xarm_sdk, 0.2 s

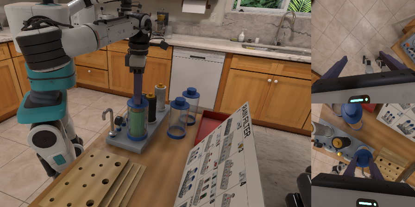R 349 -388 206, 0 0 -100, -36 -93 1, 43. L 460 252 295, 0 0 -100, 21 -98 0, 128. Base. Camera 163 -1021 536, 33 82 -47, 93 -35 5
right.set_servo_cartesian([349.3, -388.4, 205.7, 179.7, 0.2, -21.3])
right.set_gripper_position(284)
left.set_servo_cartesian([459.7, 252.2, 295.0, 179.8, -0.2, 12.0])
left.set_gripper_position(850)
base.move(0.0, 0.0, 0.0)

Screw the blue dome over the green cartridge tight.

right.set_servo_cartesian([349.3, -388.5, 204.7, 179.9, 0.6, -48.8])
right.set_gripper_position(218)
left.set_servo_cartesian([459.8, 252.0, 295.0, 179.8, -0.2, 12.0])
base.move(-0.3, 0.0, 0.0)
